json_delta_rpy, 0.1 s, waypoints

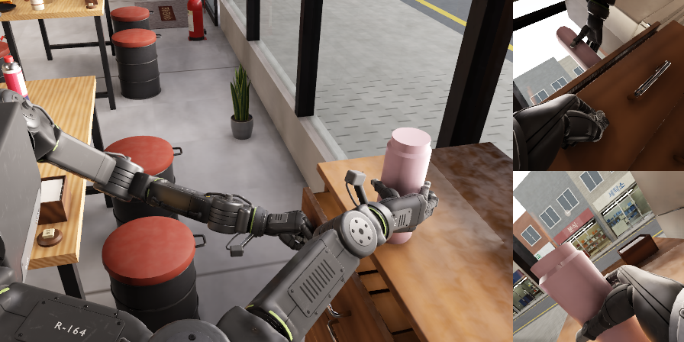R 737 -62 1123, 37 91 -18, 93 -37 0, 72, tips 12 -3 105, 17 83 106, 3 80 106, -10 80 102, -23 80 90. L 637 50 897, 65 -26 -71, -66 27 -71, 0, tips 29 -55 85, 17 -35 53, 5 -34 53, -8 -32 49, -18 -32 46. Camera 341 -658 1601, 19 81 -56, 97 -23 1

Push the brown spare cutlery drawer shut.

{"right": {"position": {"x": 1.1, "y": 0.0, "z": -0.6}, "rotation": {"roll": 0.1, "pitch": 0.0, "yaw": -0.2}, "grip": 0.71, "thumb": {"thumb_x": -0.3, "thumb_y": 17.0, "thumb_z": 2.3}, "index": {"index_x": -0.3, "index_y": -8.9, "index_z": 1.0}, "middle": {"middle_x": -0.1, "middle_y": -0.2, "middle_z": 0.0}, "ring": {"ring_x": 0.0, "ring_y": 0.3, "ring_z": 0.0}, "little": {"little_x": 0.0, "little_y": 0.5, "little_z": -0.4}}, "left": {"position": {"x": 7.3, "y": 0.5, "z": -0.8}, "rotation": {"roll": 0.1, "pitch": 0.2, "yaw": 0.0}, "thumb": {"thumb_x": 0.2, "thumb_y": -0.8, "thumb_z": 0.6}, "index": {"index_x": 0.0, "index_y": 0.0, "index_z": -0.1}, "middle": {"middle_x": -0.7, "middle_y": 0.3, "middle_z": 1.2}, "ring": {"ring_x": 0.0, "ring_y": -0.3, "ring_z": 0.0}, "little": {"little_x": 0.1, "little_y": 0.5, "little_z": 0.7}}}
